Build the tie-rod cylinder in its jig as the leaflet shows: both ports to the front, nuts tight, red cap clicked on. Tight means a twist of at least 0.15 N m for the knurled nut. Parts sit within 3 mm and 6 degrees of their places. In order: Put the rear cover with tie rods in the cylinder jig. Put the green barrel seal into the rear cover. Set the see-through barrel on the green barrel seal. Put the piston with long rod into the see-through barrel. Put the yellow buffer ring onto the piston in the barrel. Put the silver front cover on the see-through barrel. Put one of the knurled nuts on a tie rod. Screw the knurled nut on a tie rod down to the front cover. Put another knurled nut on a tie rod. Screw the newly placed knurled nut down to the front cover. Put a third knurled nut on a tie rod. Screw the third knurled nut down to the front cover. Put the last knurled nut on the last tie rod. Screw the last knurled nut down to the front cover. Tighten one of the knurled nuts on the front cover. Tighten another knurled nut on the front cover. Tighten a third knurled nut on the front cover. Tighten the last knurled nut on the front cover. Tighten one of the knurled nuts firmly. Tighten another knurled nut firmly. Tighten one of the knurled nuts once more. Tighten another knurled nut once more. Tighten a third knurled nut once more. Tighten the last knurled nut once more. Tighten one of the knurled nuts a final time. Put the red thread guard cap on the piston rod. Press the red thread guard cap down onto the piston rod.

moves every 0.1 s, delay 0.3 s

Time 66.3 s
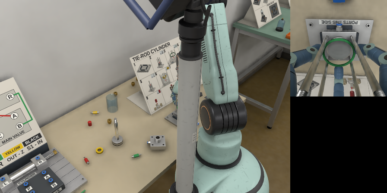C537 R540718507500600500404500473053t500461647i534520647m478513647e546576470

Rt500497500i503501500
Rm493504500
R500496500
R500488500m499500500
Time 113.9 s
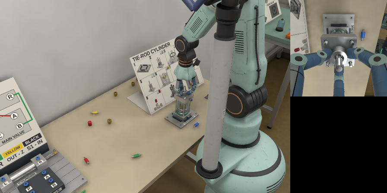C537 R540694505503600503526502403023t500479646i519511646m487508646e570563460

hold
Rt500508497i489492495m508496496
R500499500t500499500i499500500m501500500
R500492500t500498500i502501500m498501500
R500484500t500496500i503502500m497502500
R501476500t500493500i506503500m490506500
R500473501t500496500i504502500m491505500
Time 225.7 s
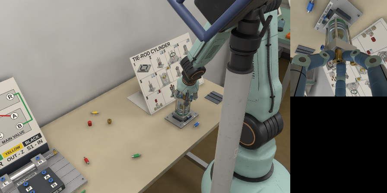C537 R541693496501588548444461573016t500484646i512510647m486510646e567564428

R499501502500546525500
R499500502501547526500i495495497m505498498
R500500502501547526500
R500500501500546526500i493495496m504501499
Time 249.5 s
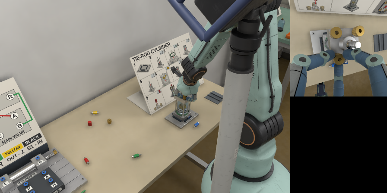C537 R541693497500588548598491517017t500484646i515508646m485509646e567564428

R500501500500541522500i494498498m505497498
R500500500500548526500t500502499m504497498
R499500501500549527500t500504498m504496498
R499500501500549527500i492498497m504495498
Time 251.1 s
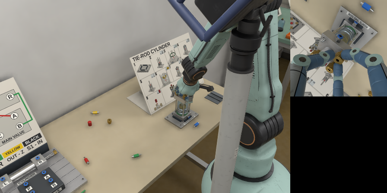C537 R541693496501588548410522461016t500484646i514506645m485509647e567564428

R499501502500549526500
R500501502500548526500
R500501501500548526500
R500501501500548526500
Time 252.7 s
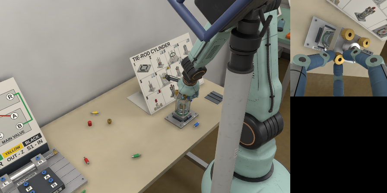C537 R541693496500588548577470556015t500484646i514508646m487507645e567564428

R500496498t500499500i501500500m499500500
R500493496t500497500i503502500m498501500
R500490495t500496499i504502500m497502499
R499489495t500497500i504502500m497502500
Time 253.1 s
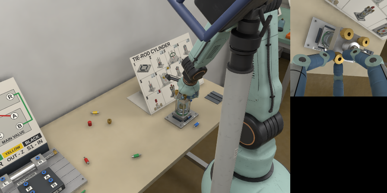C537 R541692496500588548577470556016t500484646i513508646m486507646e568564427

R495489495499500500500t500492501i507504501m493505501
R489489495498500500500
R478490492496500500500i505503500m495504501
R466492488494500500500t500498500
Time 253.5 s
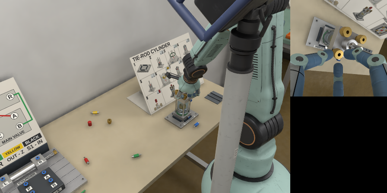C537 R541688494500588548577470556023t500480646i517510646m483509645e571562422

R457495486493500500500
R452498485493500500500
R450501487492500500500m499500500
R449503490492500500500
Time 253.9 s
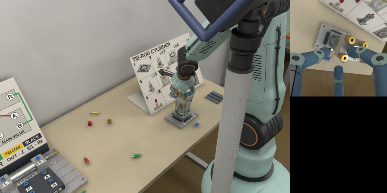C537 R529684490500591542577473557036t500474647i523513646m478513646e568563422

R449505493493500501500
R450508497493500501500
R451513501492500501500
R452518504492500501500
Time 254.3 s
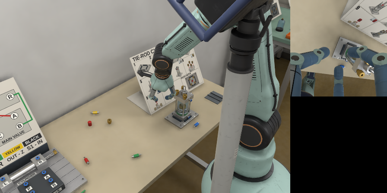C537 R508685484501595532577479560037t500473647i523513646m477513646e557566427

R455522508493500501500
R457525511493500501500
R459529512493500501500
R462532513493500501500
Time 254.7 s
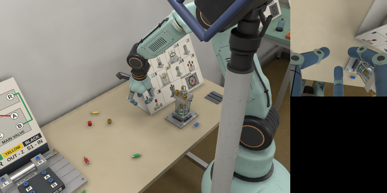C537 R486691484501598521578486562037t500473647i523513646m477513647e541576436

R463534514493500501500
R465535515494500501500
R469532514494500501500
R474526512495500501500
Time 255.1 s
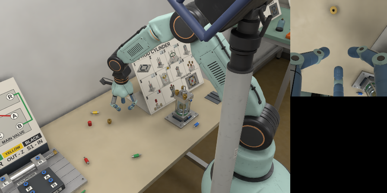C537 R467705490501600509578494563038t500473647i523514646m477513647e525591446

R481519510497500501500
R488513507498500501500
R495506504
hold
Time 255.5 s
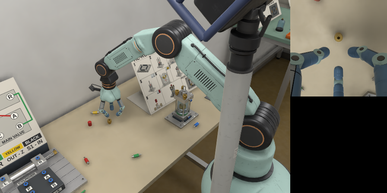C537 R456716494501600501578499563038t500473647i523514646m477513647e516607453

hold
hold
R500502500500497500500
R500504500500494500500
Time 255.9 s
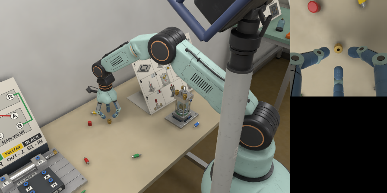C537 R454718495500600500578500563038t500473647i523514646m477513647e515610454

R500506500500492500500
R500507500500490500500
R500509500500489500500
R500510500500489500500
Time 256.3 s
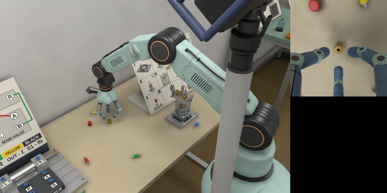C537 R454720495500600500574500568038t500473647i523514646m477513647e515610454

R500511500500491500500
R501511500500493500500
R501511500
R500510500
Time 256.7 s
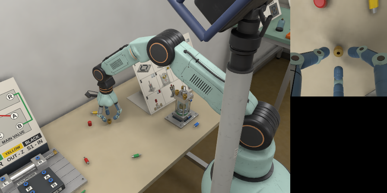C537 R454724495500600500561500579038t500473647i523514646m477513647e513613455

R500506500
R500502500
hold
Rt500505500i496498500m504498500
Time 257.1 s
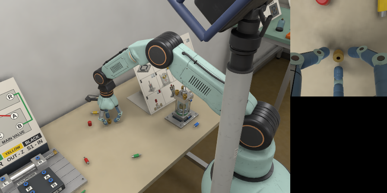C537 R454728495500600500558500581038t500473647i523514646m477513647e513615456

hold
Rt500505500i496498500m504498500
Rt500505500i496498500m504498500
Rt500505500i496498500m504498500
Rt500505500i496498500m504498500
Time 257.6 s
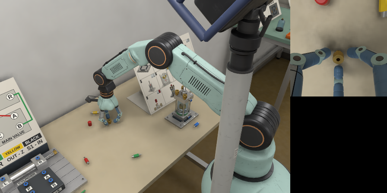C537 R454728495500600500558500581030t500478647i520512646m480512647e513615456

Rt500505500i496497500m504498500
Rt500505500i496497500m504497500
Rt500501500i496497500m504497500
Rt500502499i498499499m502499499
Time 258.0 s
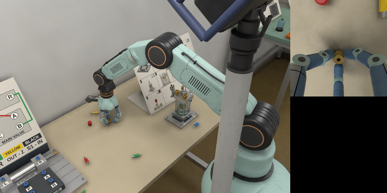C537 R454728495500600500558500581020t500483647i516510646m484509647e513615456

Rt500505497i494497497m506497497
Rt500509496i490494495m509495495
Rt500510496i489493494m511494494
Rt500509496
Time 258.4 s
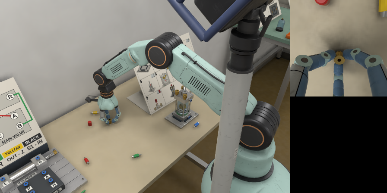C537 R454728495500600500558500581016t500485647i515509647m486508647e513615456

Ri489493494
hold
hold
R500492500500498500500
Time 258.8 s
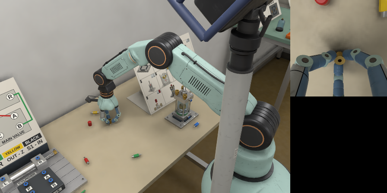C537 R454728495500600500558500581014t500487646i514509647m486508646e513615456

R502482500500495500500
R511472501500488500500
R521466502500481500500
R529462503500477500500
R533460503500474500500
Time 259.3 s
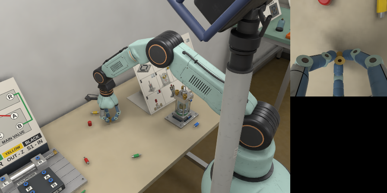C537 R455723495500600500554500584014t500487646i514508647m486508646e515610455

R535459504500473499500
R536458504500472499500t500508496m511495494
R536459504499473499500
R537458504499473499500
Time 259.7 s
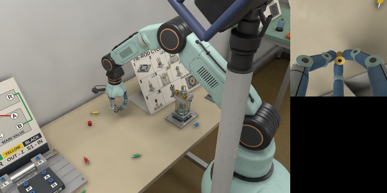C537 R468706497499600500520500598014t500487646i514508647m486508646e527593452

R536460504500473499500
R538462505500472499500
R542473505500473499500
R548483506500473499500
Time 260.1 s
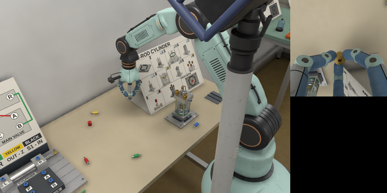C537 R483688498499600500479500598014t500487646i514508647m487508646e541580447

R551492506500473499500
R553498506500473499500m511496495
R554501505500473499500
R556501505500472499500
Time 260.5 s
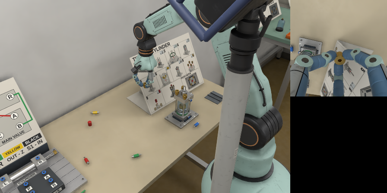C537 R503678500499600500442499582014t500487646i514508647m487508646e554572442

R555500506500473499500
R554500506500473499500
R550502506500475499500
R543505505500478499500
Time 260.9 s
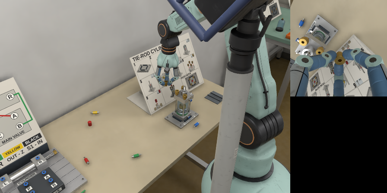C537 R526678503499600500414499551014t500487646i515508647m487508646e564568438

R531513504500481499500
R519521503500484499500
R509521502500487499500
R503517500500490499500
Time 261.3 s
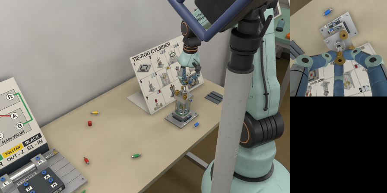C537 R546680505499600500402499518014t500487646i515508647m487508646e569567438

R501509500t500507497i488494493
hold
hold
hold
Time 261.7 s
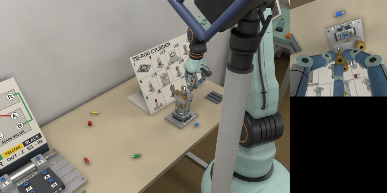C537 R550688505500600499400500501014t500487646i515508647m487508646e569569442

R500503500
R500507500t500506497i489495495m509496496
R500508500m509497496
R500507500i490495495
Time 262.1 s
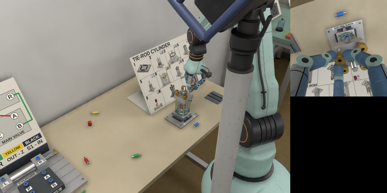C537 R550688505500600500400500501014t500487646i514508646m487508646e569569442

R500507500m509497496
R500506500t500505498
R500504500
hold
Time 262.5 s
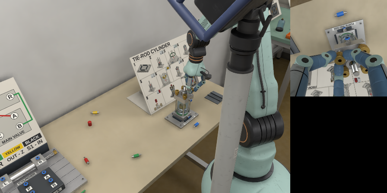C537 R550691505500600500400500501014t500487646i514509646m487508646e568570445

Rm508497496
hold
Rt500504498i493496497m506498497
R500500500t500501499i498499499m502499499
R500500500500500501500t500499500i501501500m499500500
R500500500500500506500t500497500i503502500m498502500
R500500499500500512500t500495500i504502500m496503500
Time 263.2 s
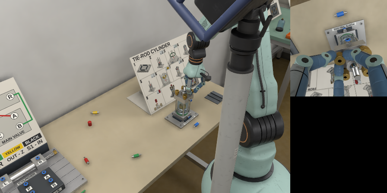C537 R550692505500600500400500501016t500486646i515509646m486509646e568570445

R501500499500500516500t500493500i505503500m495503500
R503499500500500517500t500494500i502501500m497501500
R504499501500500518500t500497500m499500500
R504500500500500519500
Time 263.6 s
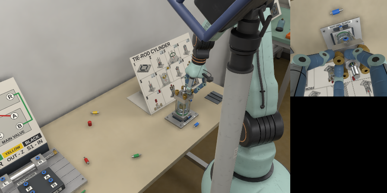C537 R550692505484599500401484501025t500481647i518511646m482511646e571569445

R503501500501500517500t500501500
R502501501502498515500
R501500500506487509500
R501500500512476503500
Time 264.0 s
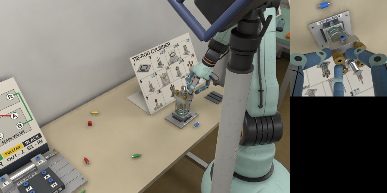C537 R551692505459591500409459501028t500478647i519511646m481511646e577570447

R500500500516471500500
R499500500515472500500t500505500i496498500m504498500
R499502500510482500500
R499503500t500505500i496498500m504498500
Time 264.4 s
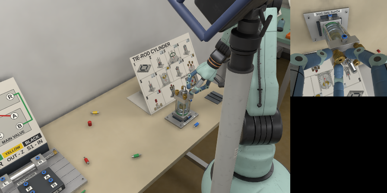C537 R551692505452588500417455468027t500479647i519511646m481511646e578571449

R499503499t500503500i496497500m504498500
Rt500502499i498498499m503498499
Rt500503498i497498498m504498498
Ri497498498m505497497
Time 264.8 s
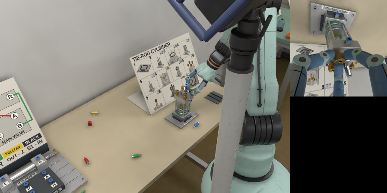C537 R550693505452588501423459451018t500484647i515509647m484509647e578571449

R499500500498503500500t500504498i496498498m506497497
R500500500489520500500
R500500500480537500500
R500500499475545500500t500503499m504497498
R499500499474547500500
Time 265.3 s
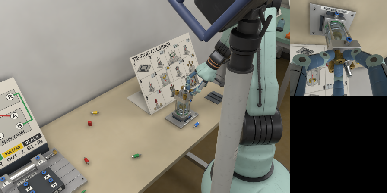C537 R550693506452588501418456464017t500484646i515508646m485509646e578571449

R499500500474547501500t500504499i494498497
R499500500475547501500
R499500500474548500500m502499499
R499499500474547500500
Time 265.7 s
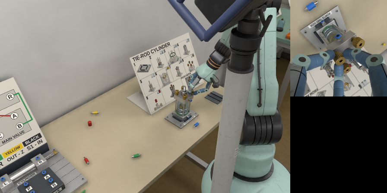C537 R550693505452588500420456540017t500484646i516508646m486508645e578571450

R500500501474548500500
R500501501475547500500i492503498m503496499
R500501501474547500500t500500499i491506498m504493498
R500501502474548500500t500501499i492503498m504496498
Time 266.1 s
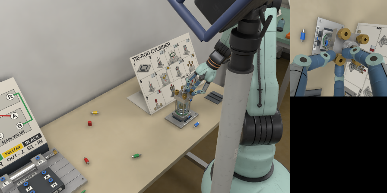C537 R550693505452588500470484594016t500487646i517504646m486511646e578571449

R500501502475547500500i496498498m505499498
R500501500474547500500t500505498i497496498m505501499
R499501500474547500500m503499499
R499500501475547500500m501497500
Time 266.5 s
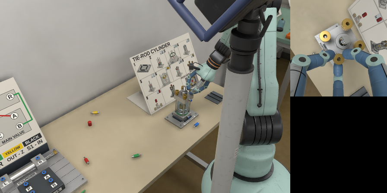C537 R550693505452588500539521590017t500484646i515507646m486509645e578571449

R500500501475548500500
R500500501474548500500
R500501501474548501500
R500501501475547501500
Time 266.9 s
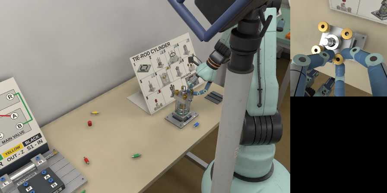C537 R550693505453588500584545530017t500483646i515505645m487511646e578571449

R500501500474548500500i499499500m502496498
R500501500474547500500
R500501500474547500500
R501500499474547500500
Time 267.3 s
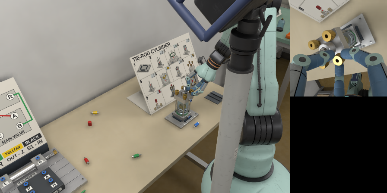C537 R550693506452588501577542452017t500484646i515503645m486510646e578571449

R500500499475546500500
R500500499474547500500
R500500500474547500500t500504498i498503500m504496498
R500500500476545500500t500503498i498502500m503497498
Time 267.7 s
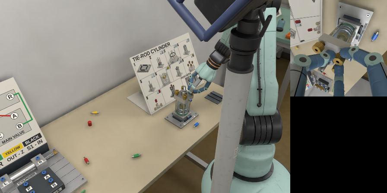C537 R550693506452588500515509401017t500485646i517501645m485510646e578571449

R501499499485528500500t500501500i499500500m501499499
R501498499496506500500t500498501i501500500m499500500
R501499500510481500500t500496501i503501500m496501500
R501500500521462500500t500497500m497501500
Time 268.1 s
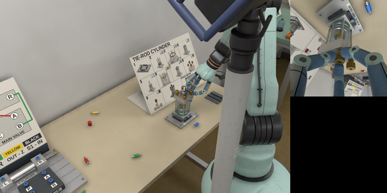C537 R550692505452588501465482408017t500485645i517502645m486511646e578571449

R500500500526453500500i501501500
R500499500526452500500t500498500i500502500
R500499500526452499500t500498500i500505501
R500500500527451499500t500498500i500506501
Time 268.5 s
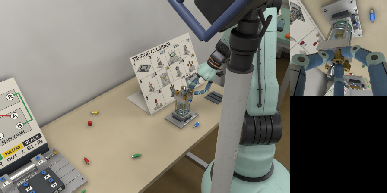C537 R551692505452588501511506401023t500482646i519503645m482511646e578571449

R500501499527451500500i500505501
R500500500526451500500t500499501
R500500500526452500500
R500500500526452500500
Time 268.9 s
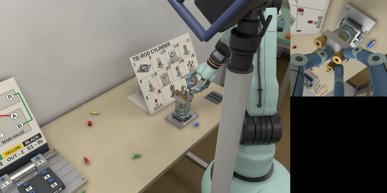C537 R551692505452588501572539442025t500480646i519509646m482511646e578571449

R500500500527451500500
R500500500526451500500
R500500500526451500500
R500500501526452500500
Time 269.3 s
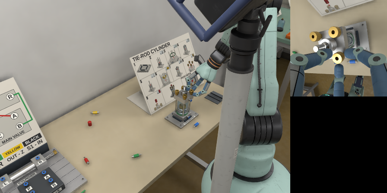C537 R551692505452588501584545531026t500479647i518510646m482511646e578571449

R500500500526452500500
R500500500526452500500
R500500500526452500500
R500500500526453500500
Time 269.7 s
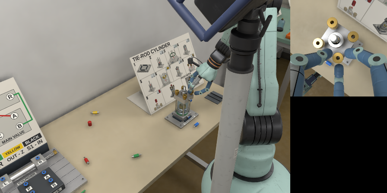C537 R551692505452588500545524586026t500479647i518510646m482511646e578571449

R500500500527451500500
R500500500527451499500
R500500500526452499500i500501501
R500500499526452500500
